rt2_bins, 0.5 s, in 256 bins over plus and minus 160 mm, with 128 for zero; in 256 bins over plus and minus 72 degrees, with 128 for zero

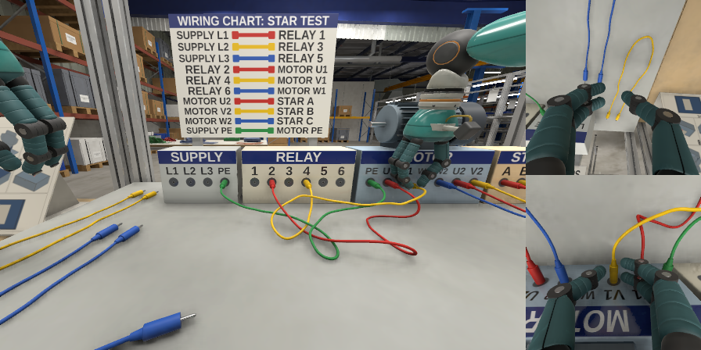R 594 -331 68, 12 0 -99, -3 100 -1, 20, tips 0 -19 145, 12 18 147, -12 18 146. L 437 307 143, 22 -1 -98, -1 100 -1, 22, tips 0 20 145, 12 -19 147, -12 -19 146. Base. Head 0 15. Camera 199 0 184, 97 0 -26, 0 -100 0

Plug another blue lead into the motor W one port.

0 87 185 145 129 130 108 210 128 127 128 128 128 128 128 128 128 128 128 128 128 128 128 209 128 128 128 128 128 128 128 128 128 128 128 128 128 128
